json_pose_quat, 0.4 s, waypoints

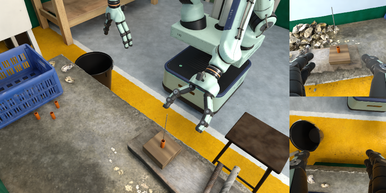R 598 -322 171, 0 0 -100, 0 100 0, 152, tips 0 -92 177, 15 90 178, -15 90 178. L 802 269 184, 80 -2 -59, -7 -100 -6, 136, tips 0 80 177, 15 -78 178, -15 -78 178. Camera 1272 483 806, -52 -45 -73, -67 74 2
{"right": {"position": [0.598, -0.322, 0.171], "rotation": [0.000, 0.000, 1.000, 0.000], "gripper": 0.152, "thumb": [0.000, -0.092, 0.177], "index": [0.015, 0.090, 0.178], "middle": [-0.015, 0.090, 0.178]}, "left": {"position": [0.802, 0.269, 0.184], "rotation": [0.012, -0.892, 0.047, -0.450], "gripper": 0.136, "thumb": [0.000, 0.080, 0.177], "index": [0.015, -0.078, 0.178], "middle": [-0.015, -0.078, 0.178]}}

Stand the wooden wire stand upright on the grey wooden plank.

{"done": true}
